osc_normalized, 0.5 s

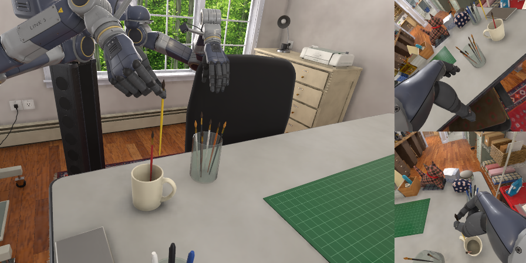R 485 -433 311, 62 32 -72, 38 -92 -8, 0, tips 15 38 124, 16 56 125, 6 44 70, -10 40 62, -22 40 56. L 498 -52 235, -1 -3 -100, -54 84 -2, 96, tips 15 12 123, 21 -106 124, 4 -106 125, -13 -107 122, -28 -104 102. Camera 696 -901 478, -23 87 -45, 95 30 9

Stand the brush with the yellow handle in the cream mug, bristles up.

[-0.103, -0.138, -0.182, 0.005, -0.006, -0.091, 1.00, 0.000, 0.000, 0.000, 0.000, 0.000, 0.000, 0.000, 0.000, 0.000, 0.000, 0.000, 0.000, 0.000, 0.000, 0.000, 0.000, 0.000, 0.000, 0.000, 0.000, 0.000, -1.00, 0.000, 0.000, 0.000, 0.000, 0.000, 0.000, 0.000, 0.000, 0.000, 0.000, 0.000, 0.000, 0.000, 0.000, 0.000]
